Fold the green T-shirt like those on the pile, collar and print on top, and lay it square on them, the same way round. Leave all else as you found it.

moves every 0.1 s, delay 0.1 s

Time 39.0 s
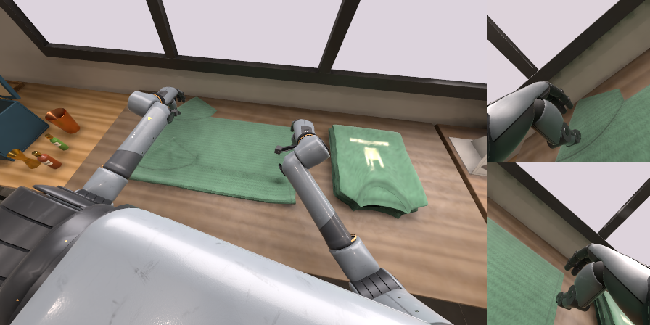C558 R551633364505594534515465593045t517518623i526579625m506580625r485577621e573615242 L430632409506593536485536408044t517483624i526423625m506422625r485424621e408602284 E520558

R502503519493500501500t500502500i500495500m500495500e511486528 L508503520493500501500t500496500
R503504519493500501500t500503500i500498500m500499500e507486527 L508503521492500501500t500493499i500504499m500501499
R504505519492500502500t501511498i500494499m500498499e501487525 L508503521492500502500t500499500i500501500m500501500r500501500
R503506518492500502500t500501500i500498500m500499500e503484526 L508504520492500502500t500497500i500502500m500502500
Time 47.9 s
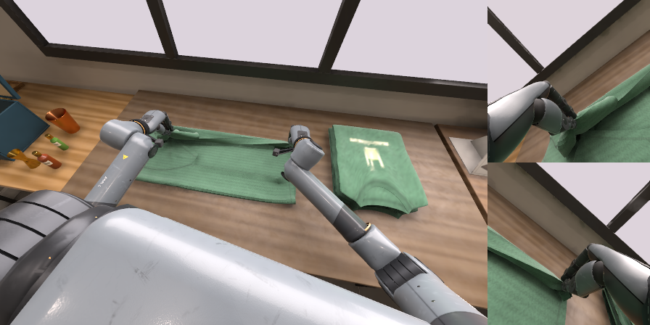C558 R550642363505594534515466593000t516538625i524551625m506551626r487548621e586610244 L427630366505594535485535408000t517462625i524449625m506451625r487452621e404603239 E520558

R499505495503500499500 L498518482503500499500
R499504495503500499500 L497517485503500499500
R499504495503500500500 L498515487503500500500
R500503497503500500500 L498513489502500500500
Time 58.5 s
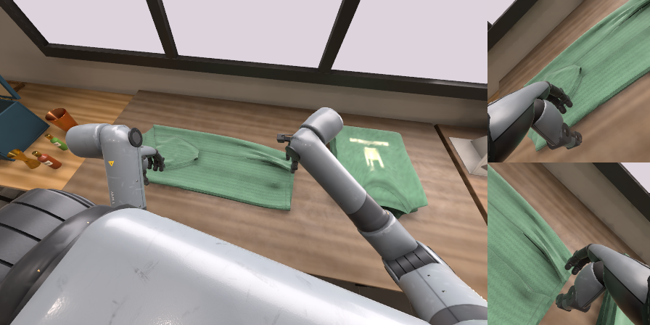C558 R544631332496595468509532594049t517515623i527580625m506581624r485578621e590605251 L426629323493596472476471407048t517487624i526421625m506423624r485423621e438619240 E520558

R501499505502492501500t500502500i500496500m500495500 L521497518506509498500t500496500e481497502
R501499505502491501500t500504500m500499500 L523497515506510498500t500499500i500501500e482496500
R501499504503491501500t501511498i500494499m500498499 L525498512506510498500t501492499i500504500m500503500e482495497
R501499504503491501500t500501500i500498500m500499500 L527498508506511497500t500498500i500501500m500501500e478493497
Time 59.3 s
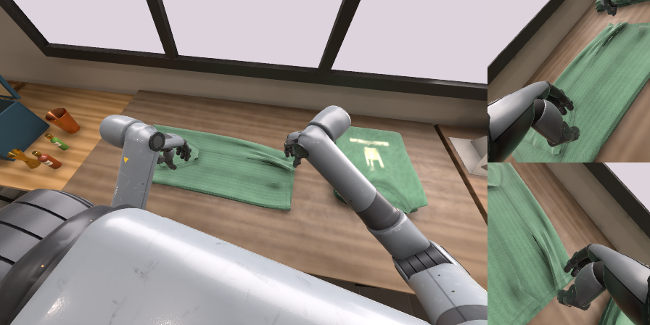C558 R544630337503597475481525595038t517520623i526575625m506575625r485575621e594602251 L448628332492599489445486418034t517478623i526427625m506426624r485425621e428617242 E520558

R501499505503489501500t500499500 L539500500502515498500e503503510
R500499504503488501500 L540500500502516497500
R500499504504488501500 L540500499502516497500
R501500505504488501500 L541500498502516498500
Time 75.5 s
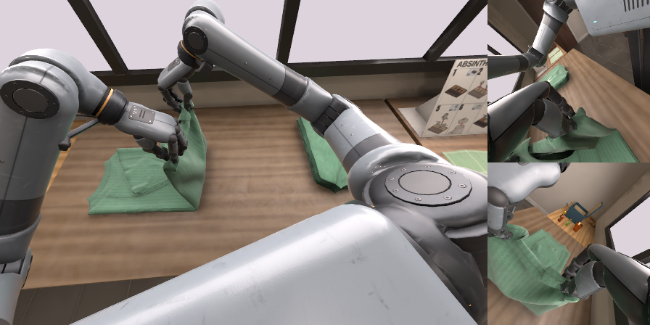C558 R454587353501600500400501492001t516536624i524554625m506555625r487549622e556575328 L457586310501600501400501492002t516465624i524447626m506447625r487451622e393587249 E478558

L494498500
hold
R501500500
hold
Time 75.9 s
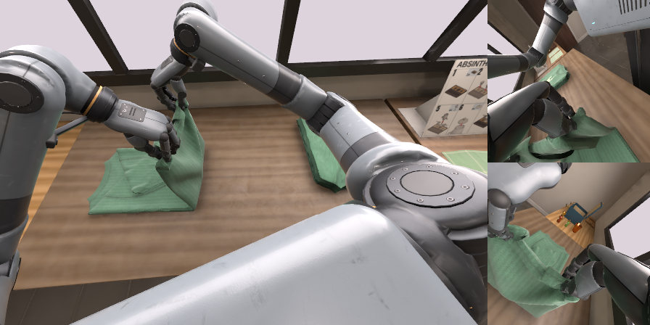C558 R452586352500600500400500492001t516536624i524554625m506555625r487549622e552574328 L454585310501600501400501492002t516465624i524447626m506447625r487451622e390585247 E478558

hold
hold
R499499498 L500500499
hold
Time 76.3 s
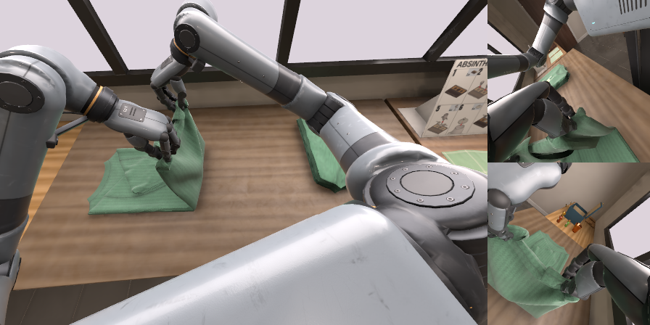C558 R452586352500600500400500492001t516536624i524554625m506555625r487549622e553574328 L454585310501600501400501492002t516465624i524447626m506447625r487451622e391585247 E478558

hold
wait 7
R501500500 B500500502
R503499500 L501500500 B501500504
R503499500 L502500500 B501500507
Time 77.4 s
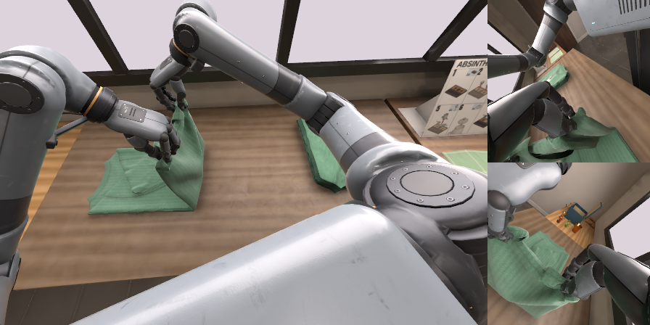C558 R452586352500600500400500492001t516536624i524554625m506555625r487549622e552574328 L454585310501600501400501492002t516465624i524447626m506447625r487451622e391585247 E478558

R504500500500501500500 L503500500 B501500510
R506501500 L504500500500501500500 B501500512
R508500501500502500500 L506499500500502500500 B502500514
R510500502 L508499502500502500500 B503500515
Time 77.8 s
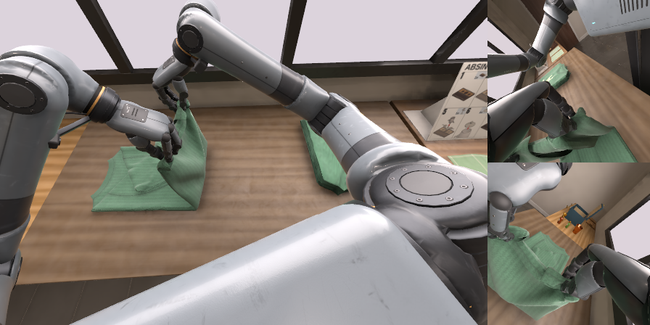C558 R454586352500600500400500493001t517536624i524554625m506555625r487549622e555575328 L455585310501600501400501493002t516465624i524447626m506447625r487451622e391585248 E478558

R513500502500502500500 L509500503500503500500 B503500517
R515500503500503500500 L510500503500503500500 B503500518
R516500503500504500500 L511500502500503500500 B503500520
R517499502500504500500 L513499502500503500500 B503500521
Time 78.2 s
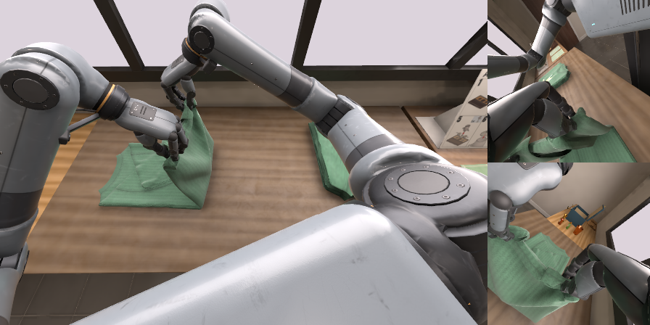C558 R460586353500600500400500498001t517536624i524554625m506555625r487549622e560576327 L460585311501600500400501497002t516465624i524447626m506447625r487451622e393585251 E478558

R519499502500503499500 L513500502500504500500 B503500523
R520500502499504499500 L514500502500504500500 B503500523
R521500502499504500500 L515500503500504500500 B503500524
R522500502500504500500 L516500503500504500500 B504500523
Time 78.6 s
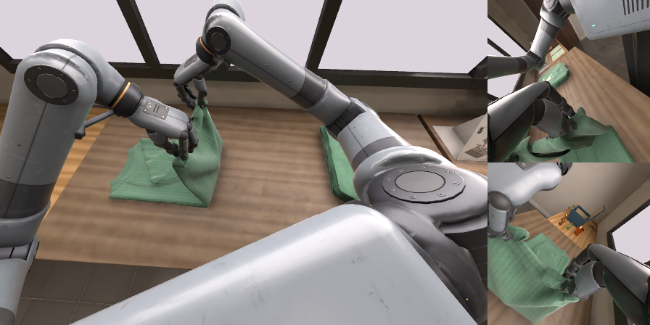C558 R468586354500600499400500504001t517536624i524554625m506555625r487549622e567577325 L466585312501600500400501503002t516465624i524447626m506447625r487451622e395584256 E478558

R523500502500504500500 L516499503500505500500 B504500524
R523500502500505500500 L516499503500505500500 B503500524
R523500502500505500500 L516500502500505499500 B503500523
R523499500500504499500 L516500501501504499500 B504500522
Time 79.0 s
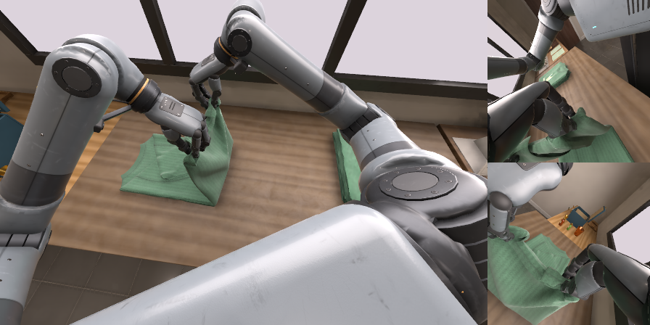C558 R477586355500600499400500509001t517536624i524554625m506555625r487549622e575577322 L472585313501600500400501509002t516465624i524447626m506447625r487451622e399584261 E478558

R522499500500504499500 L516500501501504500500 B503500521
R521500501500505500500 L515500502500504500500 B503500521
R521500500499504500500 L515499501500504500500 B503500519
R520500499499504500500 L514499500500504500500 B503500517
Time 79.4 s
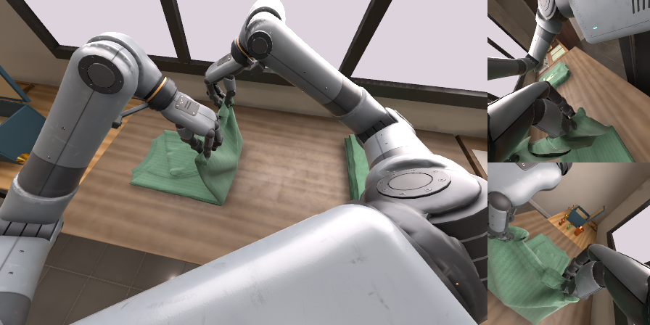C558 R486586355500600500401500516001t517536624i524554625m506555625r487549622e583577318 L478585314501600500401501516002t516465624i524447626m506447625r487451622e402583265 E478558

R519500500500504499500 L513500501500504500500 B502500515
R517500500500503499500 L512500501500504500500 B502500513
R515500500500503500500 L510500500500503500500 B502500511
R512500499500502500500 L509500500500502500500 B501500509
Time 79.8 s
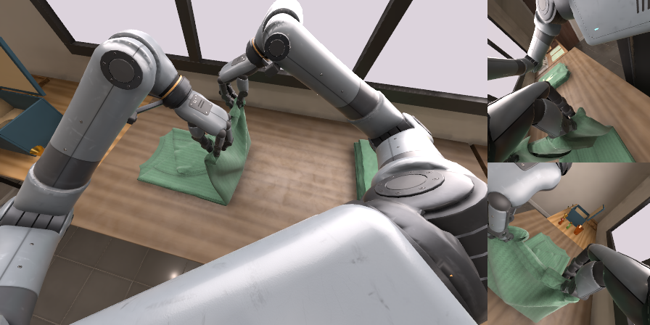C558 R495586355500600499403501522001t517536624i524554625m506555625r487549622e590577313 L485585314501600500403501522002t516465624i524447626m506447625r487451622e406582270 E478558

R510500499500502500500 L507500501500502500500 B501500507
R509500499500502500500 L506499500501502500500 B501500505
R507499500 L505499500501502500500
R505500500500501500500 L504500501
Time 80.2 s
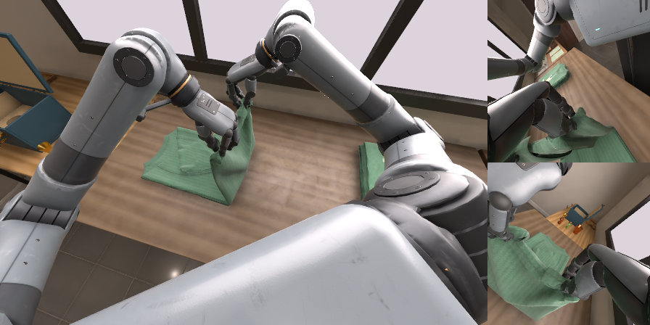C558 R500586355500600499403500525001t517536624i524554625m506555625r487549622e593577310 L488585315501600500403501525002t516465624i524447626m506447625r487451622e408581272 E478558

R505500500 L503500501500501500500
L502500500
hold
R500499500
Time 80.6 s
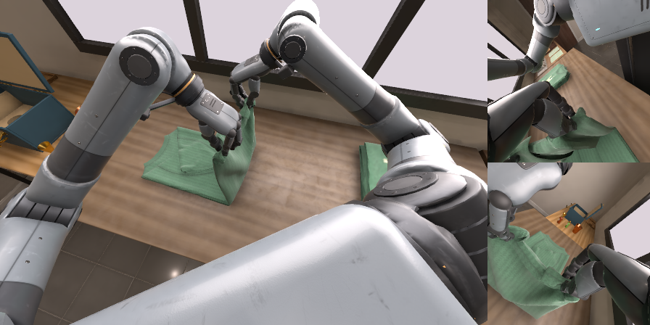C558 R501586355500600499403500526001t517536624i524554625m506555625r487549622e594577309 L489585315501600500404501526002t516465624i524447626m506447625r487451622e409581272 E478558

hold
hold
hold
hold
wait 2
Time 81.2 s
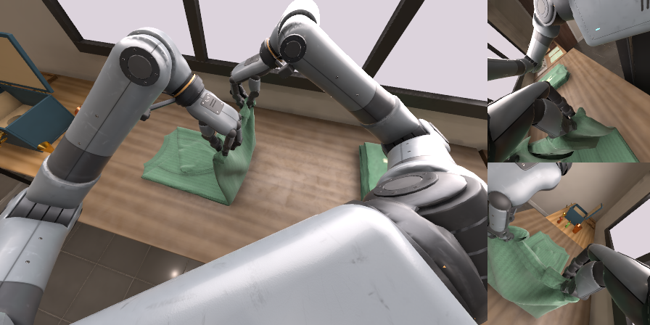C558 R501586355500600499403500526001t517536624i524554625m506555625r487549622e594577309 L489585315501600500404501526002t516465624i524447626m506447625r487451622e409581272 E478558

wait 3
R495497502 L494497501m500510496
R490494505 L489495502
R486493507 L485494503
R484493508 L483495503i498520492m500510495
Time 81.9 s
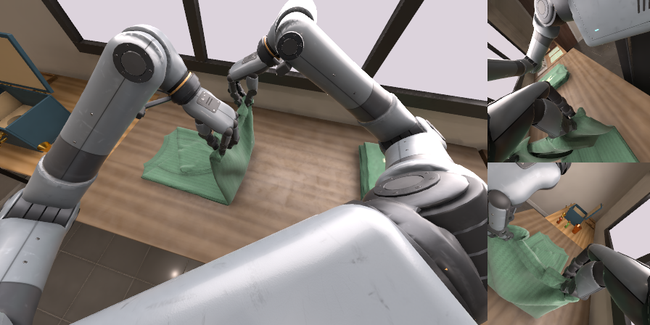C558 R498584357500600499403500526001t517536624i524554625m506555625r487549622e591576313 L486584315501600500404501526002t516465624i524447626m506447626r487451622e407580272 E478558

R483494508 L482495504
R483495508 L482496504e488491496
R483497507 L482498504t504468487e484486495
R482500506 L481500505e486490494
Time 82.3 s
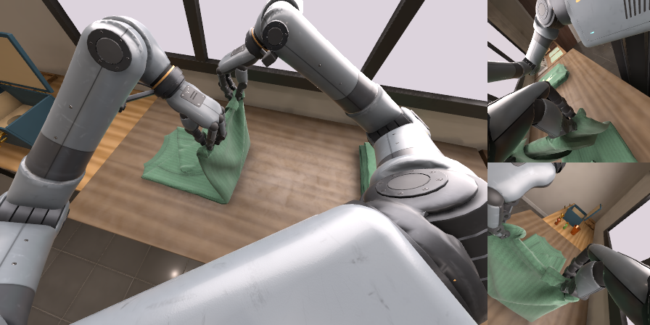C558 R491582360500600499403500526001t517536624i524554625m506555625r487549622e584575318 L478582317501600500404501526002t516466625i524448625m506448626r487451622e402577269 E478558

R480503506 L480504505
R480506507 L479507505
R479509507 L479510506
R479512506 L479513506
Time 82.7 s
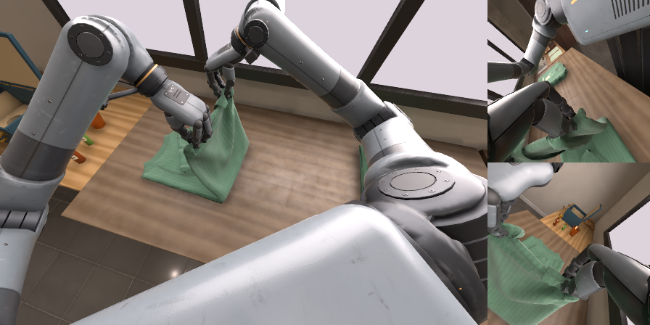C558 R483584363500600499403500526001t517536624i524554625m506555625r487549622e577575322 L470584320501600500404501526001t516466625i524448625m506448626r487451622e398577266 E478558

R478516506 L479515506
R478518506 L479518506
R478521506 L478521507
R478522506 L478522507
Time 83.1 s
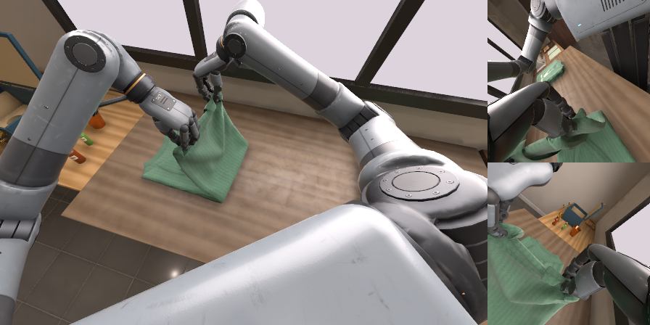C558 R473591366500600499403501526001t517536624i524554625m506555625r487549622e570578323 L460591322501600500404501526001t516466625i524448625m506448626r487451622e396579262 E478558

R478523506 L478522507
R478523506 L479523506
R478523506 L480523506
R479522506 L480521506
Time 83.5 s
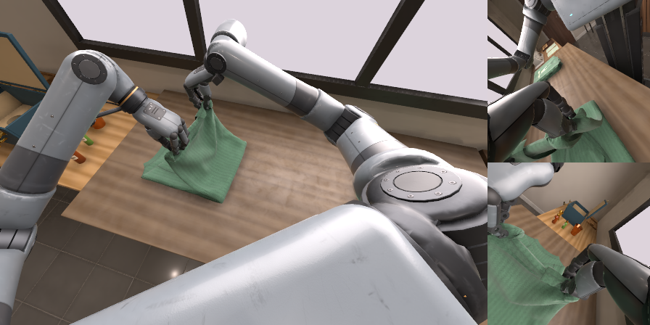C558 R464601369500600499403501526001t517536624i524554625m506555625r487549622e562581324 L451601325501600500404501526002t516466625i524448625m506448626r487451622e394581258 E478558

R480521505 L479521506
R481521505 L479520506
R482521505 L480521506
R482521505 L481521506
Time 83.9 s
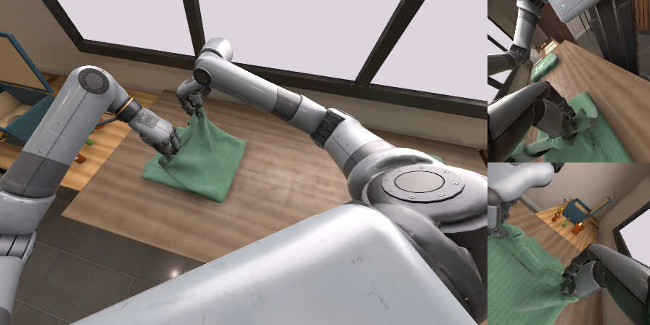C558 R455610371500600499403501526001t517536624i524554625m506555625r487549622e554583324 L442610328501600500404501526002t516466625i524448625m506448626r487451622e394583256 E478558

R483521505 L483521505
R483521504 L483520505
R483521504 L484521505
R484521505 L484521505
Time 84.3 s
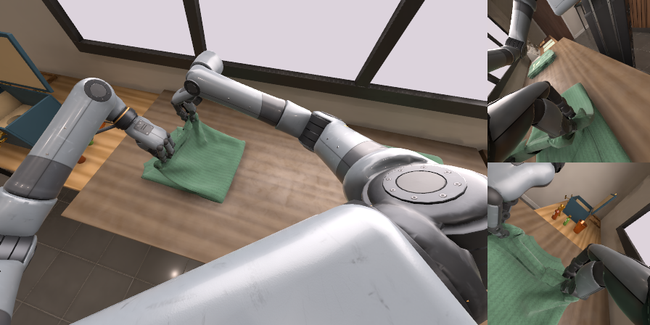C558 R448619373500600499403501526001t517536624i524554625m506555625r487549622e549584324 L435619330501600500404501526002t516466625i524448625m506447626r487451622e394584255 E478558

R484521504 L484520505
R485520504 L485518505
R486519504 L486518504
R487518504 L487517504
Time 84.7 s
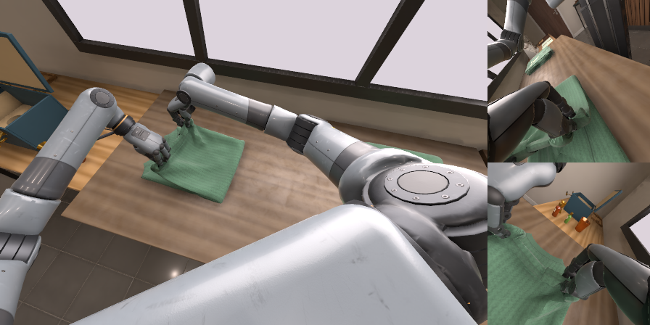C558 R441629375500600499403501526001t517536624i524554625m506555625r487549622e539585322 L428628333501600500404501526002t516466625i524448625m506448626r487451622e395585255 E478558

R487517504 L488516503
R488516503 L489515503
R489515503 L490515503
R490514503 L490514503
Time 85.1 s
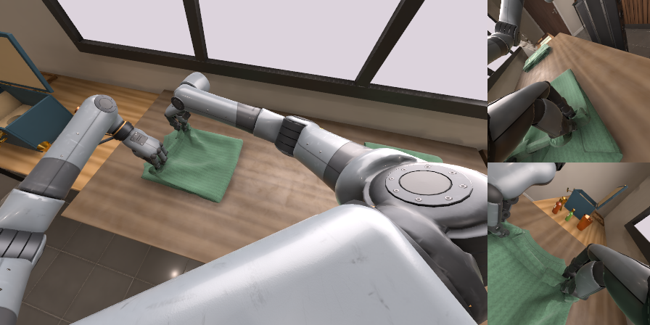C558 R435636377500600499403500526001t517536624i524554625m506555625r487549622e531584321 L422636334501600500404501526002t516466625i524448625m506448626r487451622e396585256 E478558

R491513502 L491512503
R493510502 L493510502
R496506501 L496506501
hold
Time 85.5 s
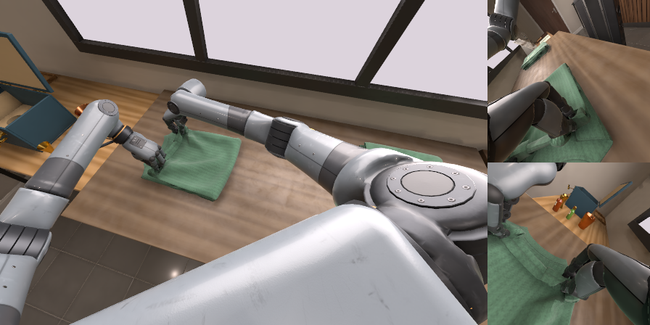C558 R432641378500600499403500526001t517536624i524554625m506555625r487549622e526584320 L419641335501600500404501526002t516466625i524448625m506448626r487451622e397586258 E478558

hold
hold
hold
hold
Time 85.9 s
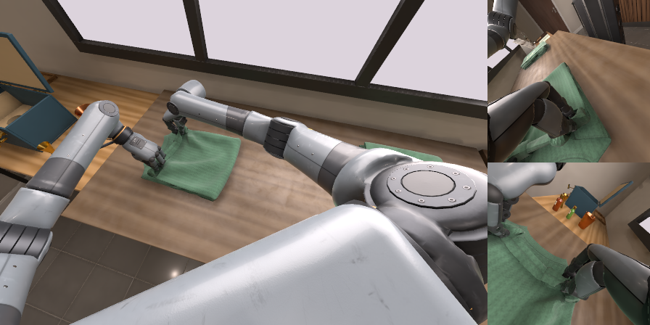C558 R432641378500600499403500526001t517536624i524554625m506555625r487549622e526584320 L419641336501600500404501526002t516466625i524448625m506448626r487451622e397586258 E478558

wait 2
R500500501
hold
R500500500
hold
R499500500t503525489i499487494m500493496r500501499 L499500500t504472489i499515493m500507496r500499500
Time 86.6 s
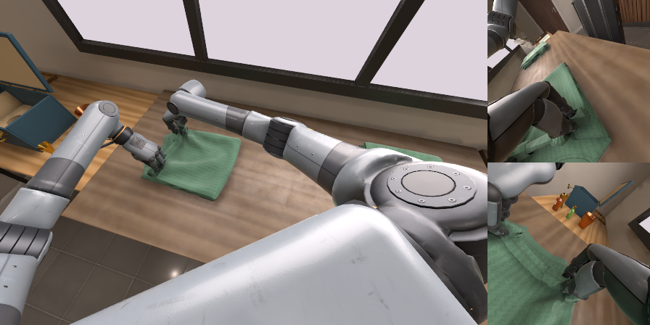C558 R432642378500600499403500526001t517536624i524554625m506555625r487549622e526584320 L419641336501600500404501526002t516466625i524448625m506448626r487451622e397586258 E478558

R495500501t501509496i500500498m500504499r499512501 L496500501t502489496i500500499m500495499r499488501
R492499502t500489499i501515499m500516499r498521500 L493499502t501508499i501485500m500484500r498479500
R492498503t500482500i502518500m500514499r498523500 L492499502t501516499i502480500m500480500r498477500
R492498502t500479500i502519500m500517500 L492498502t500520500i502479499m500481499
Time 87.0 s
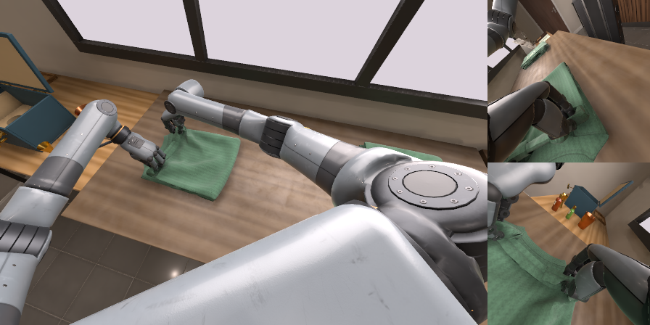C558 R429641379500600499403500526020t517530623i525566624m506567624r486567622e523582319 L416641336501600500404501526019t517470623i525436626m506434625r486433622e397585258 E478558

R493498502500501500500t500488500i501510500m500509500r499508499 L492498502t500512500i501488499m500490499r499492499
R493497502t500496500i500503500m500505500 L492497502t500504500i500496499m500497499
R492496502 L491497502
R491495502 L490495503t500499500i500501500m500501500
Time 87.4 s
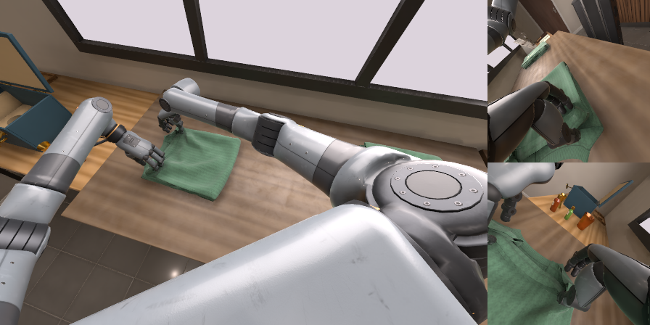C558 R426640380500600499404500527041t517518623i526575625m506575624r485575621e517579319 L413639337501600500404501526041t517482624i526424625m506425624r485425621e397583260 E478558

R491495502 L489494503
R493493502 L490493503
R494492501 L493492502
R498492501 L497491501500497500500
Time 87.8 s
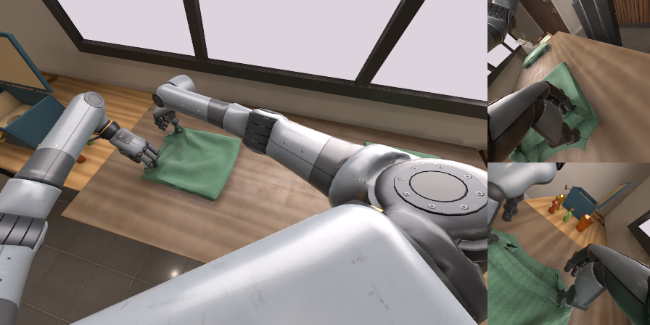C558 R423638381500600499404500527040t517518624i526575625m506575624r485575621e514576318 L409637338501600500404501526040t517481623i526425625m506425624r485425621e397582261 E478558

R501491500 L500491500499493500500
R505489499 L503490499499490500500
R510487498 L506487498500488500500
R514487497 L509485497501488500500
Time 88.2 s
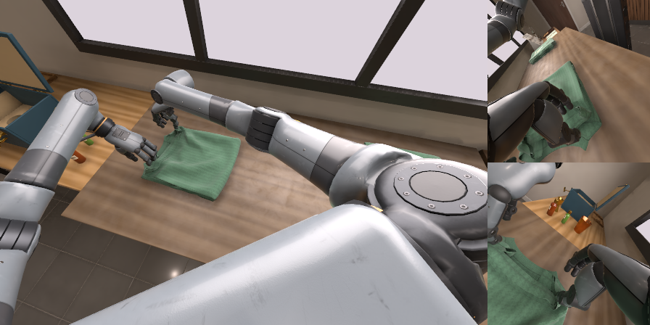C558 R425633381500600499404500527040t517518624i526575625m506575624r485575621e518577320 L409632338501600500401501513039t517481623i526425625m506425624r485425621e394582257 E478558

R516486496 L511485496500488500500e490501483
R516487496 L511486496500488500500
R517489496 L511488496500488500500
R517492496 L511490496500487499500
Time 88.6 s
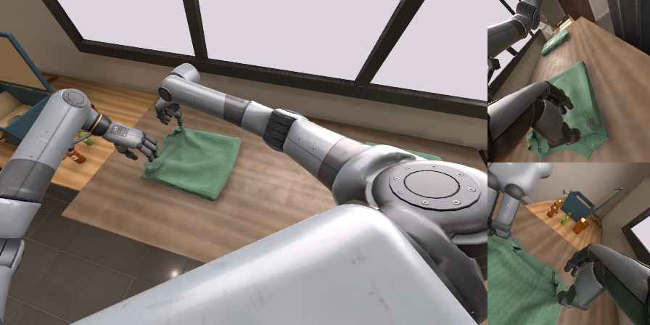C558 R430628379500600500404500527040t517518624i526575625m506575624r485575621e526580322 L413627337501600500400501497039t517481623i526425625m506425624r485425621e391582252 E478558

R516494496e521503504 L511492496500487499500
R512497497 L509495497500490500500
R506498499
hold
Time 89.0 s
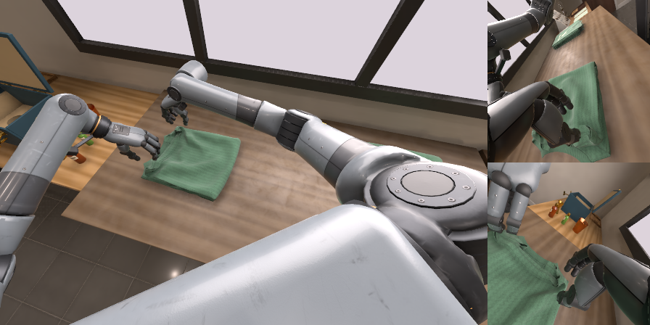C558 R436626378500600500404500527040t517518624i526575625m506575624r485575621e534581324 L417624335501600501402501481039t517481623i526425625m506425624r485425621e389584246 E478558

hold
hold
Le496494500
Le489482498
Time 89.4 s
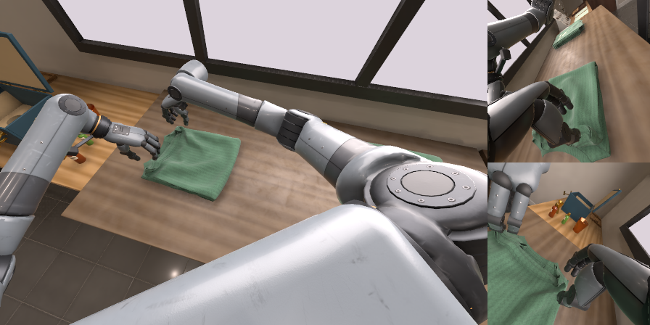C558 R436626378500600499404500527040t517518624i526575625m506575624r485575621e535581324 L417624335501600500402501481039t517481623i526425625m506425624r485425621e389584246 E478558

Le486474499
Le486471500
L500500500e488471501
Le490472502
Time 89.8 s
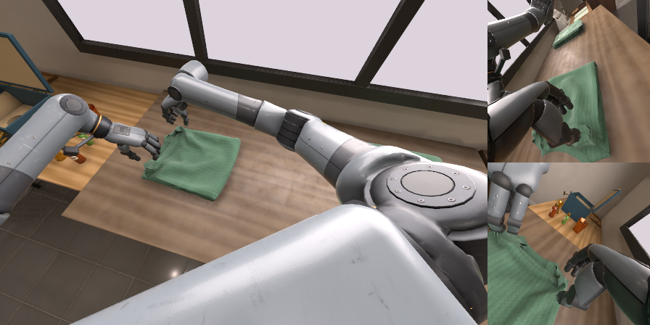C558 R436626378500600499404500527040t517518624i526575625m506575624r485575621e535581324 L417624335501600500402501481039t517481623i526425625m506425624r485425621e384575246 E478558

Ri500501500r500501500 Lt500501500i500499500m500499500r500498500e492472503
R504500499t500498500i500502500m500502500r500502500 L504499499500495499500t500502500i500498500m500498500
R508499499 L509497498500488500500r500498500
R512499498 L512497496500484500500
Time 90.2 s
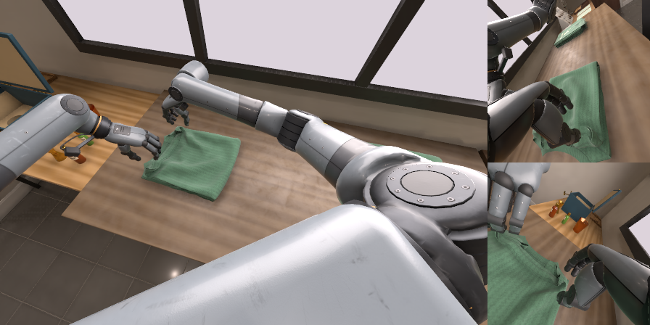C558 R438626378500600499404500527043t517517624i526576625m506577624r485577621e537582323 L419624335501600500404501473042t517483623i526424625m506424624r485424621e380564245 E478558

R514498498 L513497496501483500500
R515499498 L514498496500483500500
R515499498 L514498497500484500500
R516500498 L513499497500484500500
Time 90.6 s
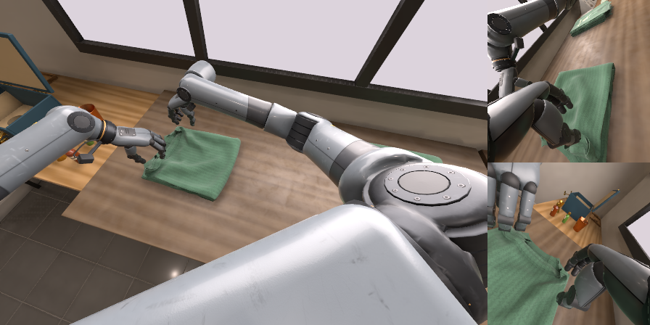C558 R444626377500600500404500527044t517517624i526577625m506577624r485577621e543584323 L425623334500600501414501450043t517483623i526423625m506423624r485423621e378563239 E478558

R517499498 L513499497500484500500
R517499497 L513498496501484500500
R518499497 L513499496501484500500
R519500497 L513499496500483500500
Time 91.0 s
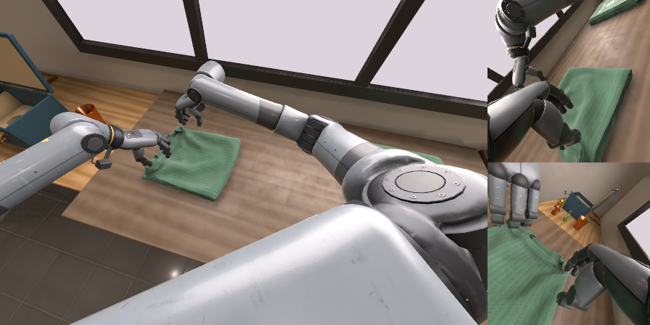C558 R452625376500600500404500527044t517517624i526577625m506577624r485577621e551586323 L430622332500600501428501430043t517483623i526423625m506423624r485423621e377563235 E478558

R519499497 L513499496500483500500
R519500497 L513499496500484500500
R518499497 L513500496500484499500
R518500497 L513500496500483499500
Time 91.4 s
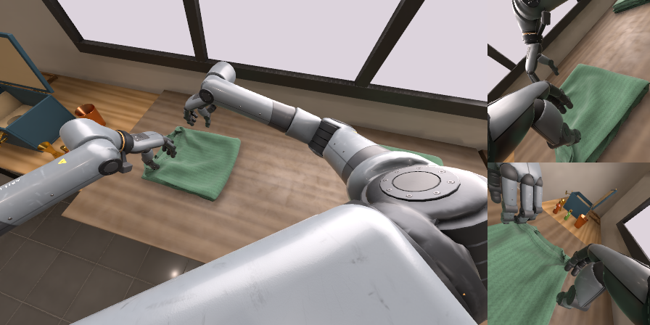C558 R460625374500600500404500527044t517517624i526577625m506577624r485577621e558587321 L435622330500600501448501415043t517483623i526423625m506423624r485423621e377565233 E478558

R518500497 L513500496500483500500e503510501
R517500496 L513499497500484500500
R517499497 L513500497500484500500
R516500497 L513500496500484500500
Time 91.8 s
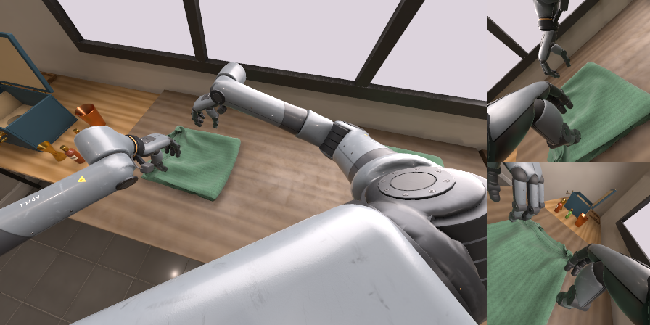C558 R467625373500600500404500527044t517517624i526577625m506577624r485577621e565588319 L441622329500600501470501405043t517483623i526423625m506423624r485423621e379571233 E478558

R515500497 L513500496500483501500
R515500497 L513500496500483501500
R514500497 L513500496501484500500
R514501497 L512501496501485500500
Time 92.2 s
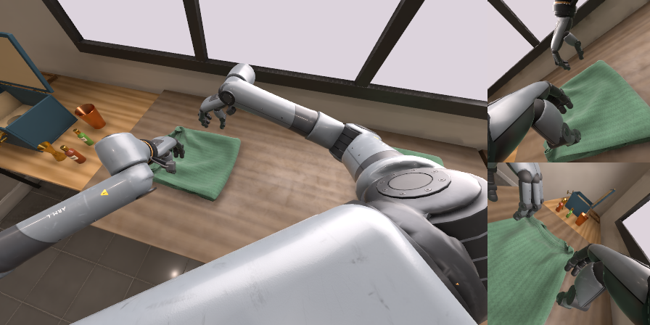C558 R474625372500600500404500527044t517517624i526577625m506577624r485577621e571588317 L446621327500600501495501400043t517483623i526423625m506423624r485423621e382578236 E478558

R513501497 L512501496500485500500
R513501497 L512501496500484500500
R512501496 L513502496500484500500
R512503496 L513503496499484500500
